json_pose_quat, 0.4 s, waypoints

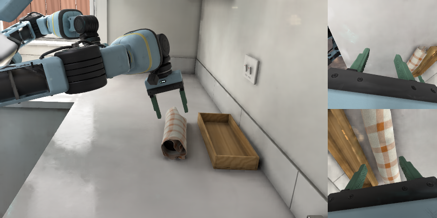R 669 -35 98, 30 -9 -95, -91 29 -31, 77. L 469 266 133, 25 -30 -92, 90 -28 34, 60. Base. Camera 399 -932 433, 25 91 -33, 97 -24 6
{"right": {"position": [0.669, -0.035, 0.098], "rotation": [0.094, -0.584, 0.797, -0.126], "gripper": 0.077}, "left": {"position": [0.469, 0.266, 0.133], "rotation": [0.200, 0.799, 0.567, 0.016], "gripper": 0.060}, "base": [0.000, 0.000, 0.000]}

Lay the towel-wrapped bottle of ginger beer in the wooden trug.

{"right": {"position": [0.676, -0.037, 0.058], "rotation": [0.094, -0.585, 0.796, -0.127]}}
